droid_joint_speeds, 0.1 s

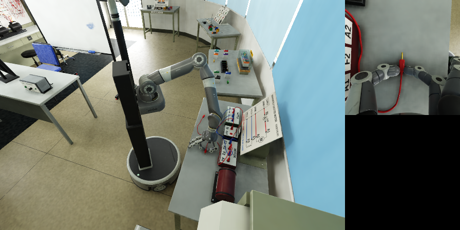R joints 1 66 -47 107 -128 -37 -25, 384 -393 5, -27 -27 -92, -83 55 8, 7, tips 0 -18 156, 30 120 160, 0 12 159, -30 121 160. Torso joints 813. Base. Camera -4 -1008 1062, 16 70 -70, 97 -25 -3

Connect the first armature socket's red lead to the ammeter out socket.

[0.00, 0.00, 0.00, 0.00, 0.00, 0.00, 0.00, 1.00, 0.000, 0.000, 0.000, 0.000, -0.041, 0.026, 0.000, 0.000, 0.000, 0.000, -0.027, 0.022, 0.000, 0.000, 0.000, 0.00]
